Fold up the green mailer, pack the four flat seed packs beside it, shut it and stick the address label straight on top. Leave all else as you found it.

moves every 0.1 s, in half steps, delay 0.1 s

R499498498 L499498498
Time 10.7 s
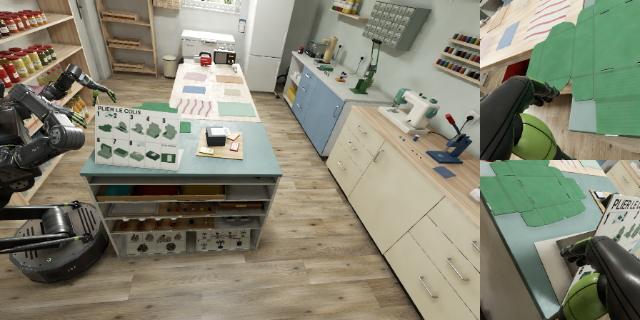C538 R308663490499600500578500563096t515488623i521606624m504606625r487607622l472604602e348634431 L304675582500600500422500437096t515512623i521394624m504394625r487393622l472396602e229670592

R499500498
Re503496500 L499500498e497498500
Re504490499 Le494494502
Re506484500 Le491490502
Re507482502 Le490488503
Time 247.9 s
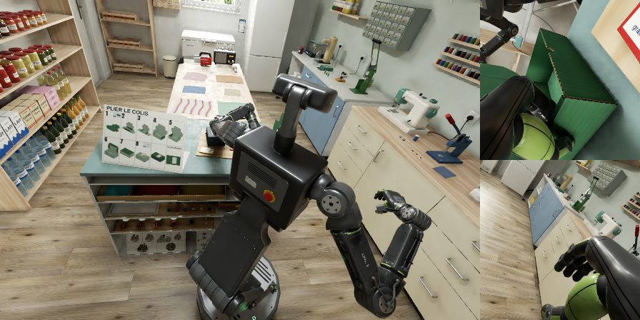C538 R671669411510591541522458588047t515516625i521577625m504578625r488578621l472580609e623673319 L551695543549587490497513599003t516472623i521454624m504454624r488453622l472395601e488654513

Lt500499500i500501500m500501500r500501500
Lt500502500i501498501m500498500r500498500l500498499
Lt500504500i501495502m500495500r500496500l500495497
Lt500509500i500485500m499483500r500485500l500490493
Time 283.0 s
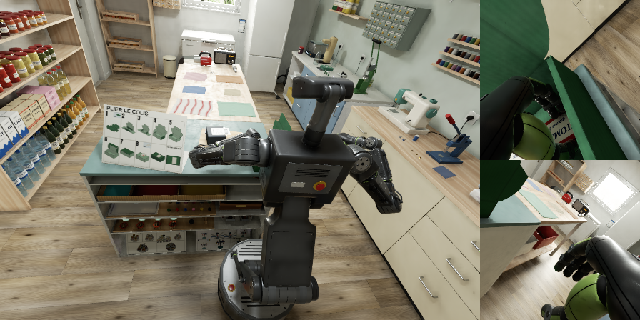C538 R655669515477591535451458576047t515516625i521577625m504578625r488578621l472580609e689673417 L560701501501599513401503488037t516478624i524424626m507430624r490457556l478458550e470668461

Lt501499500i499505500m500497501r500501502l501501502
Lr500501503l501501503
Li500504500r500501503l500501503
Lt500498500m500499501r500501503l500501503
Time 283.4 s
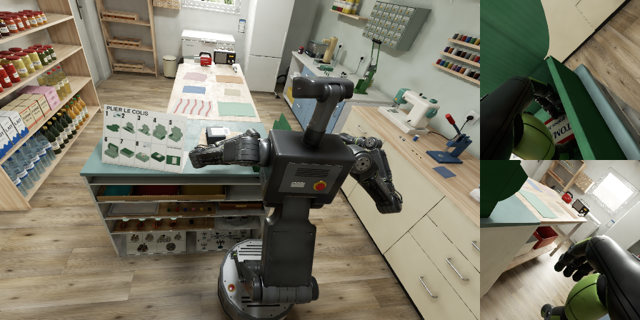C538 R655669515477591535451458576047t515516625i521577625m504578625r488578621l472580609e689673417 L560701501501599513401503488039t515480624i524424626m507428625r490458558l479459553e470668461

Li500502500r500501503
Lt500499499i500502499m500499500r500501503l501501502
Lt500499500l501500502
Lr500501502
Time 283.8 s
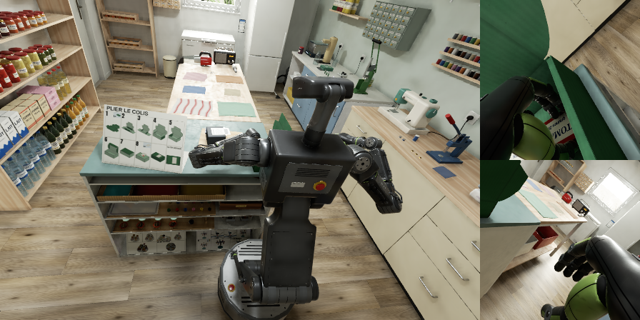C538 R655669515477591535451458576047t515516625i521577625m504578625r488578621l472580609e689673417 L560701501501599513401503488040t515480624i524424626m507427625r490459562l479461556e470668461

L497500500t500497500l500500501
L499504498t500495499i500503500m500501500
L497506497r500499499l500500499
L497504497501500502500t500496499
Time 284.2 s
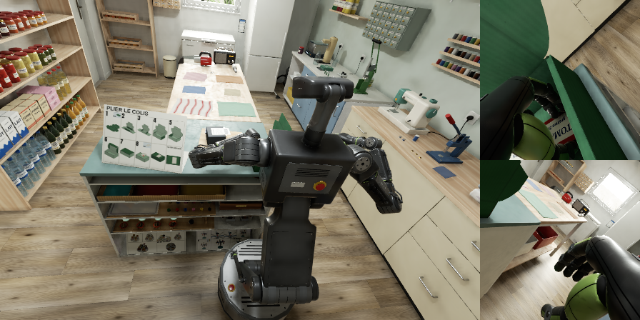C538 R655669515477591535451458576047t515516625i521577625m504578625r488578621l472580609e689673417 L560701501502599513401503488040t515480624i524425625m507427625r490460564l479460557e469669461

hold
Lr500500499
Lt501495500
Lt500498500i500501500
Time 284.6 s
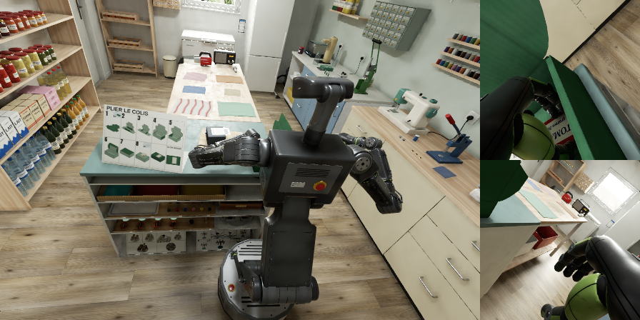C538 R655669515477591535451458576047t515516625i521577625m504578625r488578621l472580609e689673417 L560701501502599514401503487040t515480624i524425625m507427625r490459562l479460556e469669461

Lt500500499i500499500m500499500r500500501
Lt500502500i500498500m500498500
Lt500504500i500495500m500495500
Lt500511500i500489500m500488500r500500501l500500501
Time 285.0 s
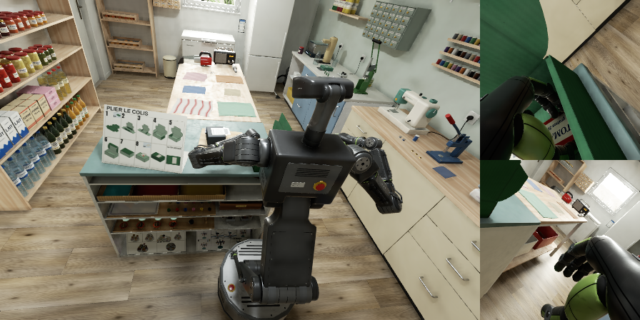C538 R655669515477591535451458576047t515516625i521577625m504578625r488578621l472580609e689673417 L560701501501599514401503487043t515483624i524424625m507425625r490459563l479460556e469669461

L499504498t500510500i500485500m500487500r500500502l500500502
Li500487499m500489500
Lt500503500i500497500m500496500r500500502l500500502
Li500503500m500501500r500501501
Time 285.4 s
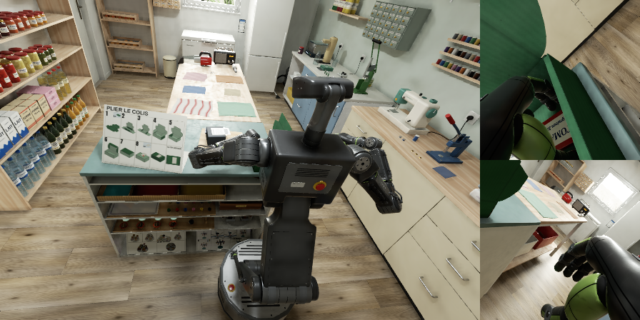C538 R655669515477591535451458576047t515516625i521577625m504578625r488578621l472580609e689673417 L560702501501599514401503488067t515492624i524409625m507411625r490459565l479460558e470669461

Lm500502501l500501501
Lr500500501
hold
hold
L497488500
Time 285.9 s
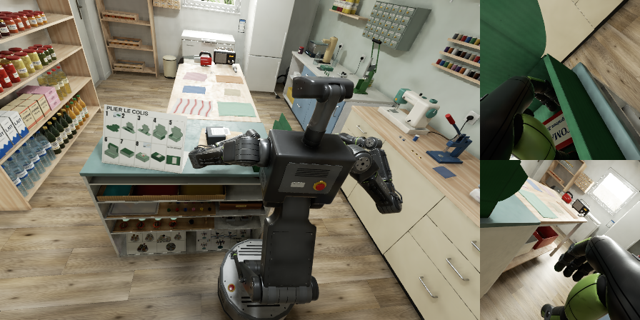C538 R655669515477591535451458576047t515516625i521577625m504578625r488578621l472580609e689673417 L560702501501599514401503488065t515493624i524413625m507413626r490460566l478461559e470669461

L496476498
L496464498
L497456500
L494456500
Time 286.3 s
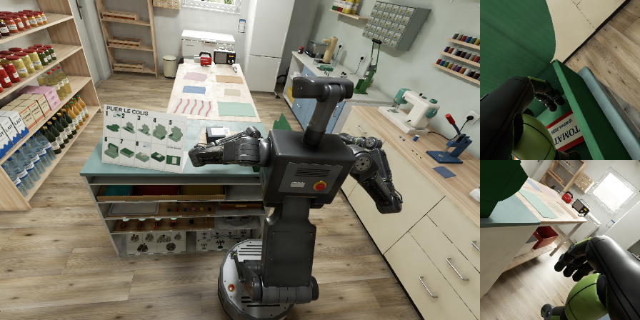C538 R655669515477591535451458576047t515516625i521577625m504578625r488578621l472580609e689673417 L559696501501599514401503487065t515493624i524413625m507413626r490459566l478461559e469667462

L492456497499498498500
L489454496500496500500
L487454498500496500500
L486454502500496500500
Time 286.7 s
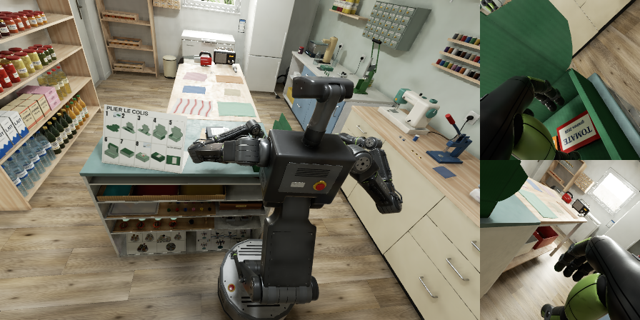C538 R655669515477591535451458576047t515516625i521577625m504578625r488578621l472580609e689673417 L557685501501599514401503485065t515493624i524413625m507413626r490459566l478461559e468662465

L485458505500496500500
L487464503500496500500
L490474501
L494486500
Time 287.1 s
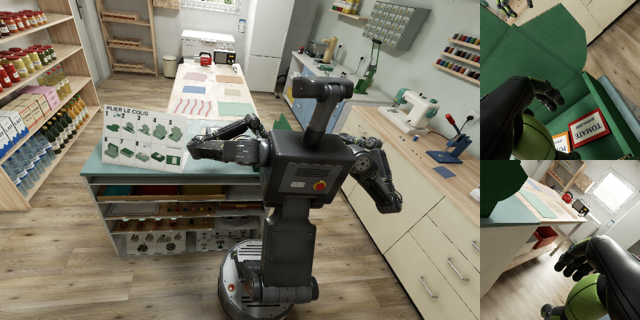C538 R655669515477591535451458576047t515516625i521577625m504578625r488578621l472580609e689673417 L555678502500599514402503483065t515493624i524413625m507413626r490459566l478461559e467659467

L497494500
hold
hold
L482494500500492497500
L464490501500486494500
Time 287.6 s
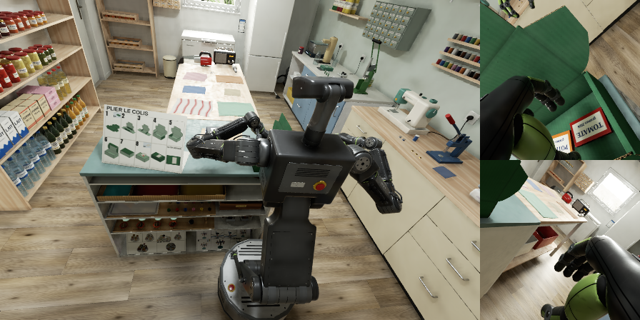C538 R655669515477591535451458576047t515516625i521577625m504578625r488578621l472580609e689673417 L554677502501599514402503482065t515493624i524413625m507413626r490459566l478461559e465658466

L444486503501480492500
L430482502499474490500
L425484498500470487500
L429490497500470487500
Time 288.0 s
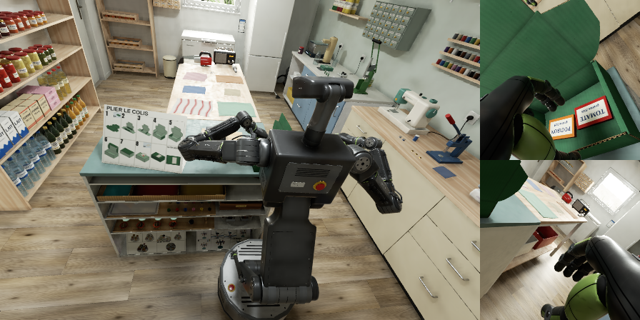C538 R655669515477591535451458576047t515516625i521577625m504578625r488578621l472580609e689673418 L544674503504599514406508468065t515493624i524413625m507413626r490459566l478461559e457655457

L434494493501472489500
L437498491502470490500
L440502488503470492500
L441504487503470492500
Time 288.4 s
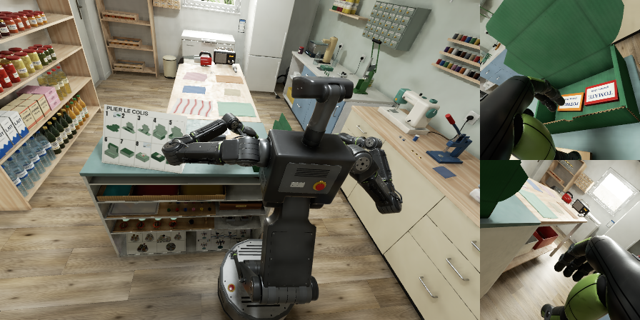C538 R654669515477591535451458576047t515516625i521577625m504578625r488578621l472580609e689673417 L527673502510598517418518445065t515493624i524413625m507413626r490459566l478461559e444642433

L441506487505470493500
L444508487506470492500
L446510486505470490500e496380443
L444512484503470492500
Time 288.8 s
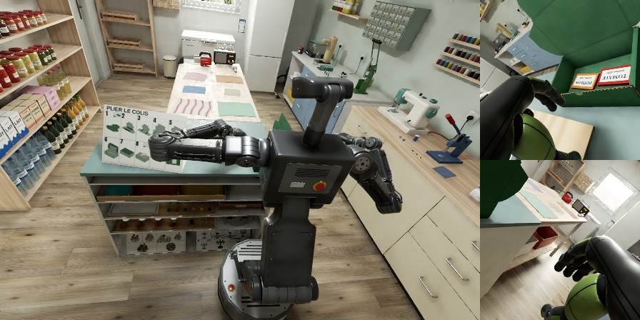C538 R654669515477591535451458576047t515516625i521577625m504578625r488578621l472580609e689673417 L516674499511597523432524431065t515493624i524413625m507413626r490459566l478461559e440625421

L444512484503470492500
L444512484505472490500
L441514487505470490500
L438518489503470492500
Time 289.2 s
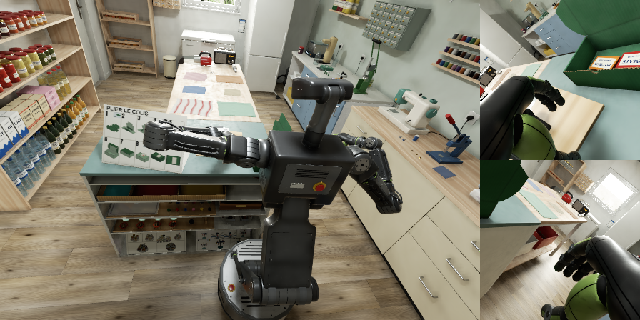C538 R655669515477591535451458576047t515516625i521577625m504578625r488578621l472580609e689673418 L503678496512595529453531417065t515493624i524413625m507413626r490459566l478461559e442608407

L437520491505472493500
L437522491506474495500
L431526493506474498500
L427530494504474499500
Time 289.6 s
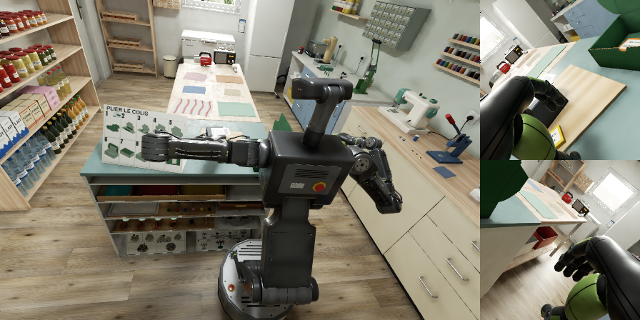C538 R654669515477591535451458576047t515516625i521577625m504578625r488578621l472580609e689673418 L488682494510593536474537411065t515493624i524413625m507413626r490459566l478461559e444613395

L424534497506476498500
L422536498507476499500
L436532499506482500500
L455526499503486500500
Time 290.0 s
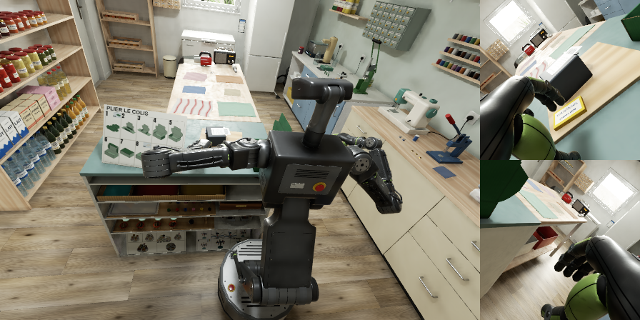C538 R654669515477591535451458576047t515516625i521577625m504578625r488578621l472580609e689673418 L473688493505591541489541410065t515493624i524413625m507413626r490459566l478461559e446620388

L477514501
hold
hold
hold
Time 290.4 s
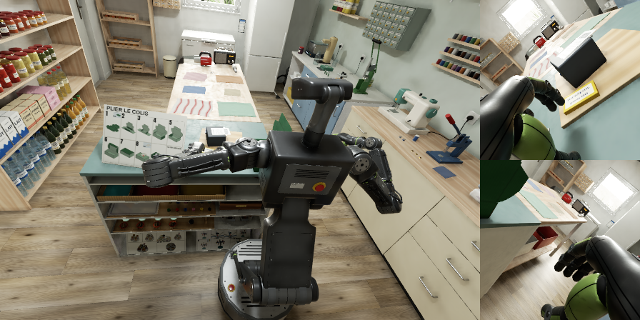C538 R654669515477591535451458576047t515516625i521577625m504578625r488578621l472580609e689673418 L467692493502590543494543410065t515493624i524413625m507413626r490459566l478461559e447625386

hold
hold
L500498503
hold
hold
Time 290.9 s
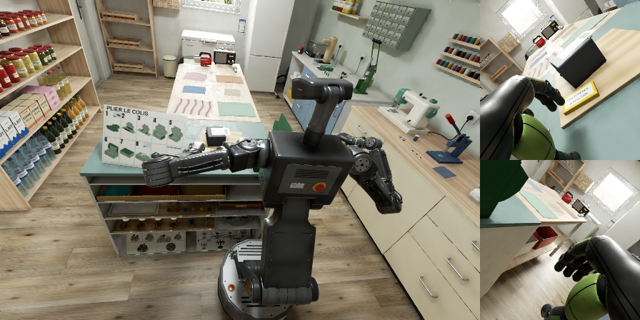C538 R654669515477591535450458576047t515516625i521577625m504578625r488578621l472580609e689673418 L467692494502590543494543410065t515493624i524413625m507413626r490459566l478461559e447625386

hold
L498500501
L494500502
L488498505
L487498506
L485500507
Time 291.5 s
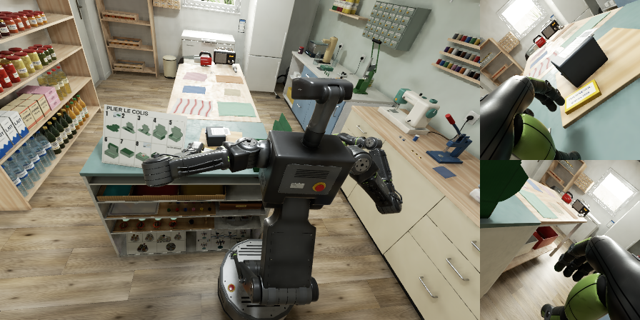C538 R654669515477591535450458576047t515516625i521577625m504578625r488578621l472580609e689673418 L465692494502591542494543410065t515493624i524413625m507413626r490459566l478461559e447624387

L484500506
L484498506
L484498506
L485498505
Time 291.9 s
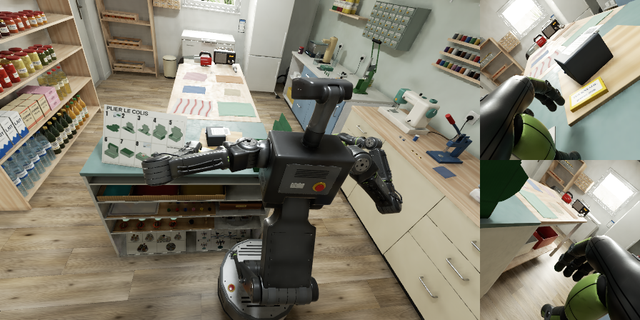C538 R654669515477591535450458576047t515516625i521577625m504578625r488578621l472580609e689673418 L462692495502590542494543410065t515493624i524413625m507413626r490459566l478461559e446624388

L487498506
L484500506
L484498506
L485498505
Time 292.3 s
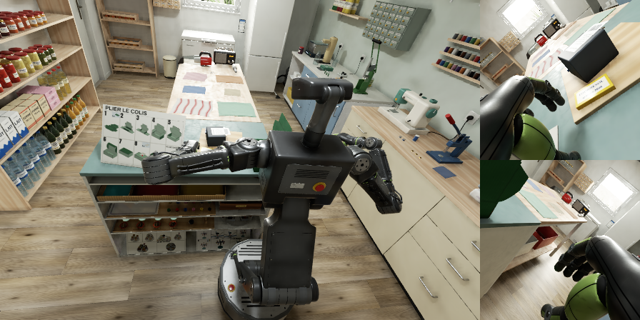C538 R654669515477591535451458576047t515516625i521577625m504578625r488578621l472580609e689673418 L458692496502590543494543410065t515493624i524413625m507413626r490459566l478461559e446624388

L490500503
hold
hold
hold
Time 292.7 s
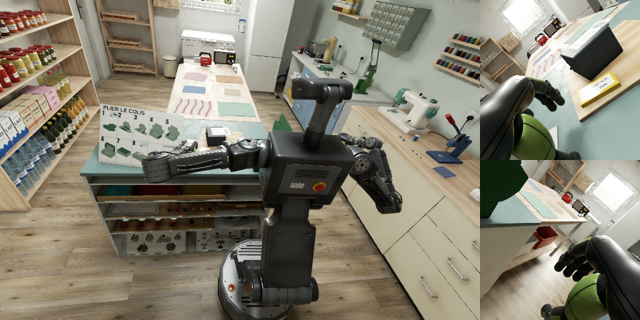C538 R654669515477591535451458576047t515516625i521577625m504578625r488578621l472580609e689673418 L457692497502590543494543410065t515493624i524413625m507413626r490459566l478461559e446624389

L497500500
L494500502
L491500505
L490500506
L487500506
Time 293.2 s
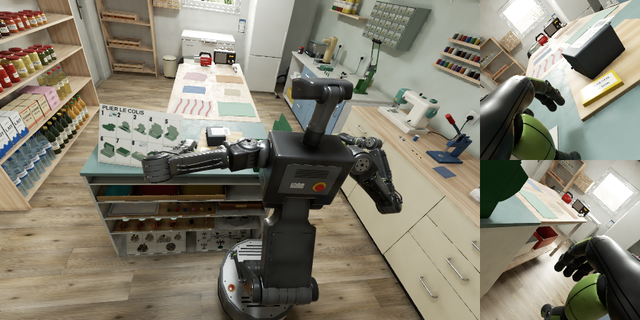C538 R654669515477591535451458576047t515516625i521577625m504578625r488578621l472580609e689673418 L455692498502590543494543410065t515493624i524413625m507413626r490459566l478461559e446624389

L485498507
L490498506
L494500505
hold
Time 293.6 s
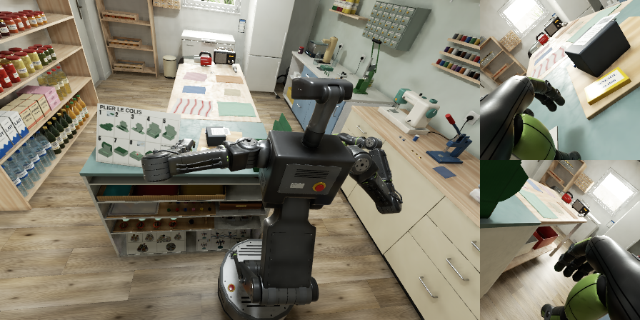C538 R654669515477591535450458576047t515516625i521577625m504578625r488578621l472580609e689673418 L453692499502590543494543410065t515493624i524413625m507413626r490459566l478461559e445623390

hold
L500498500
hold
L502498499t500498500i500501500
L513498497t500494500i500504500m500503499r500500499
L525496495497500500500t500499500i500501500m500500499r499500500
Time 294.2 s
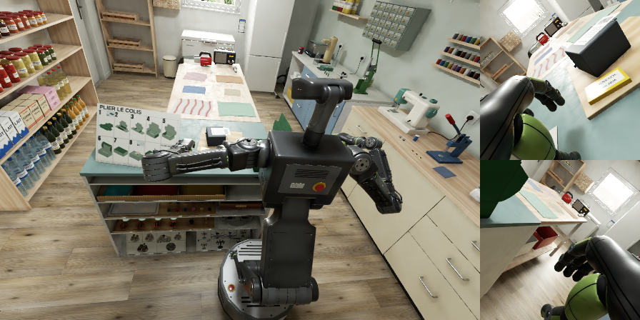C538 R654669515477591535450458576047t515516625i521577625m504578625r488578621l472580609e689673418 L453692498502591542494543410061t515491624i524415625m507414625r490459566l478461559e445623390

L539492496493502501500i500501500m500501500
L544492502490502501500t500501500
L536494514487504500500
L528496526486504502500m500501500r501500500
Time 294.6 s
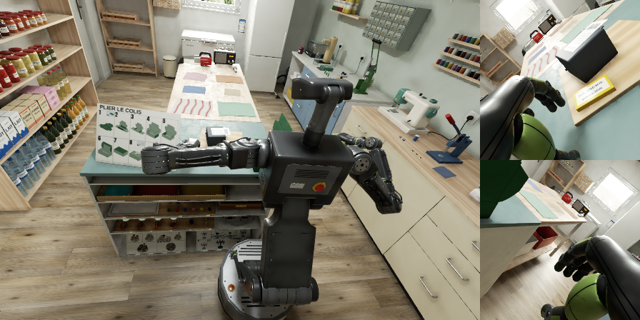C538 R654669515477591535451458576047t515516625i521577625m504578625r488578621l472580609e689673418 L461691499502593536493536407061t515491624i524415625m507415625r489460566l478461559e444616396

L521498534484502503500
L517498538483502501500e489478562
L515498540483504501500
L516496544481504503500e492512552
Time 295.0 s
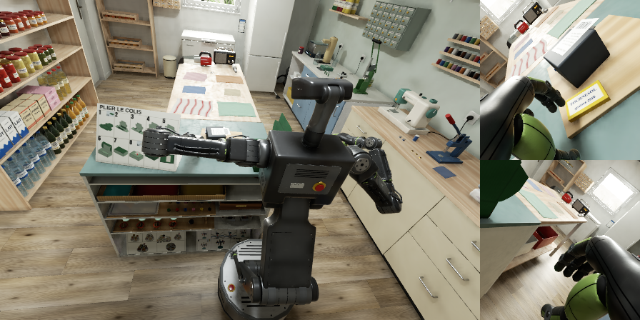C538 R654669515477591535450458576047t515516625i521577625m504578625r488578621l472580609e689673418 L465691506502597524490524403060t515491624i524415625m507415625r490459566l478461559e441611410

L518498545479504503500
L522506541480504501500
L524516537480504501500
L519518528486502502500
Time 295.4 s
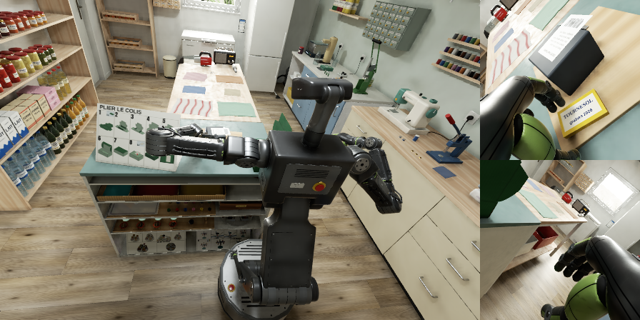C538 R654669515477591535450458576047t515516625i521577625m504578625r488578621l472580609e689673418 L469692514501600510488510401060t515491624i524415625m507416625r490459566l478461559e440619417

L516516518491502502500
L508510509494502502500
hold
L502498499
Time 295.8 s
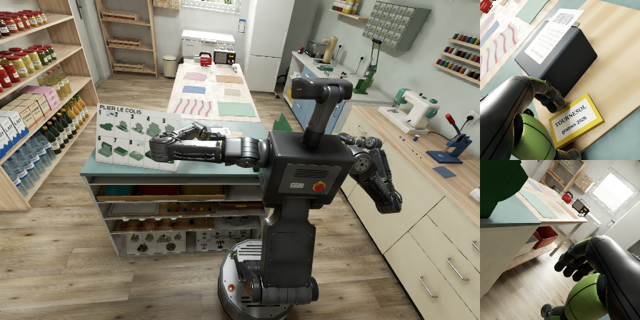C538 R654669515477591535450458576047t515516625i521577625m504578625r488578621l472580609e689673418 L471696517500600503486503401060t515491624i524415625m506416625r490459566l478461559e440631423

hold
hold
L501500502
L501502504m500499500
L502506506
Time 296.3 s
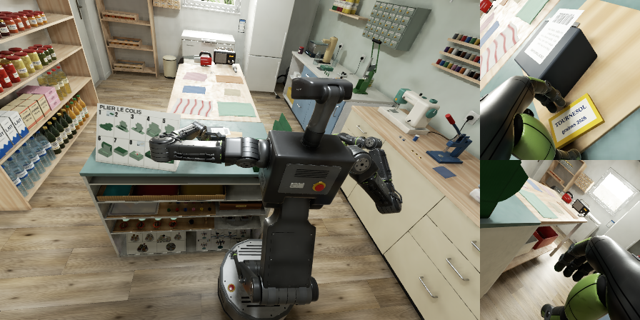C538 R654669515477591535450458576047t515516625i521577625m504578625r488578621l472580609e689673418 L471696517500600503486503401060t515491624i524415625m506416625r490459566l478461559e440631424

L502510506500500500500
L504514505
L503514503
L503514500
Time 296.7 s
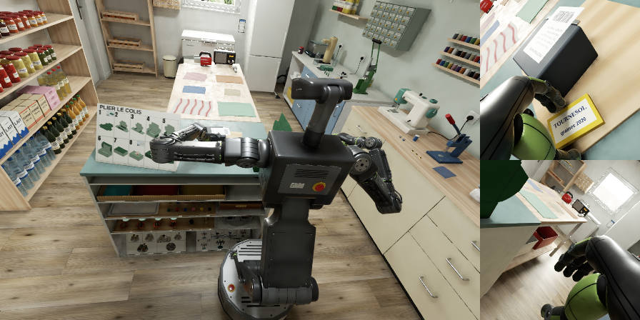C538 R654669515477591535450458576047t515516625i521577625m504578625r488578621l472580609e689673418 L471698518500600503487503401060t515491624i524415625m506415625r490459566l478461559e440633424

L504514499
L503510500
L502510499
hold
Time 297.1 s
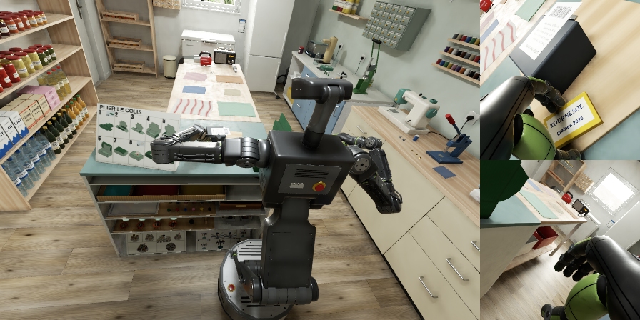C538 R654669515477591535450458576047t515516625i521577625m504578625r488578621l472580609e689673418 L471700519500600504487504401060t515491624i524415625m506416625r490459566l478461559e441634425

Lm501499501
L503508497
Li500500501m502499501
hold
L502508496m502498501
L501506492i500501500
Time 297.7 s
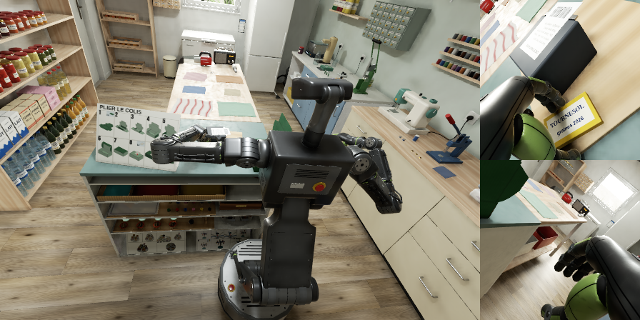C538 R654669515477591535450458576047t515516625i521577625m504578625r488578621l472580609e689673418 L471700519500600505487505401060t515491624i524415626m506416625r490459566l478461559e441634425

L502506490
L502504490
L504504489m501500501
L502504487i499503500
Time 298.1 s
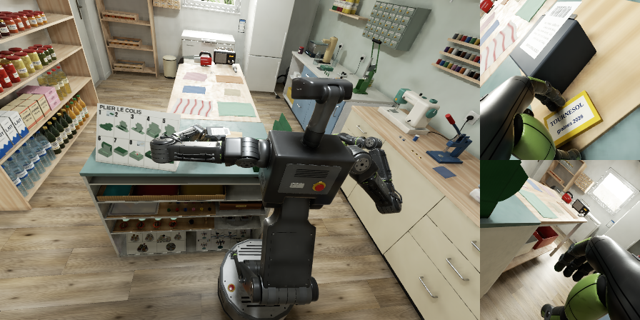C538 R654669515477591535451458576047t515516625i521577625m504578625r488578621l472580609e689673418 L471700518500600504487504401062t515491624i524414626m507413626r490459566l478461559e440632424

Lm501502501
Lm500504500
hold
Li500503499m500505500
Li501503499m500506500
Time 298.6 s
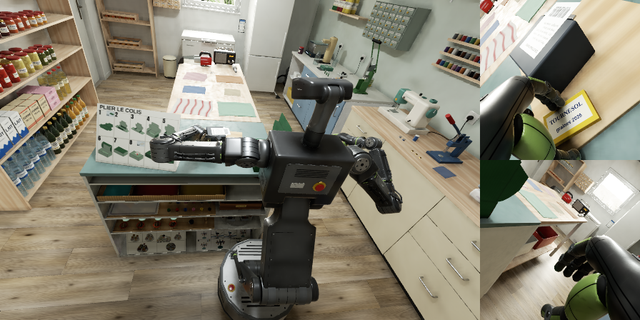C538 R654669515477591535451458576047t515516625i521577625m504578625r488578621l472580609e689673418 L471700517500600504487504401062t515491624i523415626m507412626r490459566l478461559e440632423

L500502494
L499496496i500499500m500505500
L500494497
L500494500
